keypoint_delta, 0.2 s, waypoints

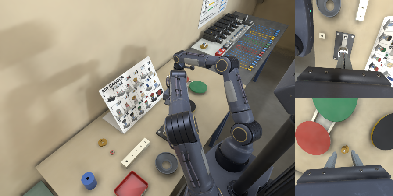R 198 907 1016, 0 100 0, 2 0 -100, 46. L 129 775 656, 0 100 -1, -82 0 58, 2. Base. Camera 969, -1 72 70, 100 1 0

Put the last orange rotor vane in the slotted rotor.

R500500500 L511517510504499499495499502 B500500500
